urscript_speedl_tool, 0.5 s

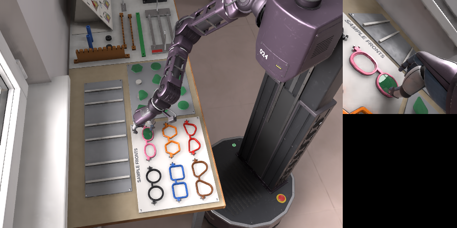R -97 1088 696, -2 100 0, -97 -2 -26, 29, tips 12 11 104, 13 68 105, 5 37 62, -8 33 55, -18 33 50. Base. Camera 1119, 0 82 58, 100 -1 0

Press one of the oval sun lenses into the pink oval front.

speedl(in_tool([0.009, -0.023, 0.001, 0.04, 0.01, -0.05]), a=5)
rq_move(201)
set_thumb([0.000, 0.010, 0.000])
set_index([0.000, -0.017, 0.000])
set_middle([0.000, 0.000, 0.000])
set_ring([0.000, 0.000, 0.000])
set_little([0.000, 0.000, 0.000])
set_base([0.000, 0.000, 0.000])
